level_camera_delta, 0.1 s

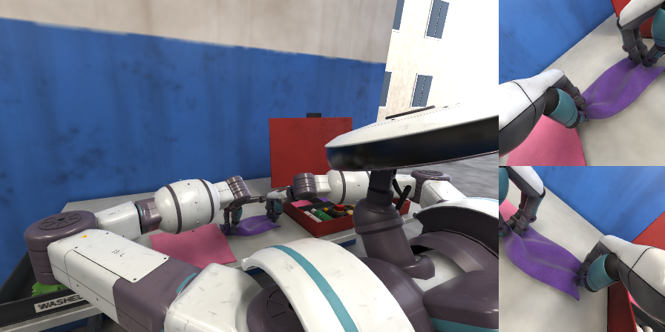R 116 507 944, -8 98 18, -53 -19 83, 0, tips 21 48 154, 27 68 155, 4 62 155. L -57 509 852, -3 100 8, 28 8 -96, 2, tips 22 -44 154, 31 -68 156, 6 -66 155. Base. Camera 1361, 1 28 96, 100 -2 0

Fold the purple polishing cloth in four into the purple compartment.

R501490501t504529488i501481492m502489494 L499489501500500500498t501483495i499511495m500505497 B500500500
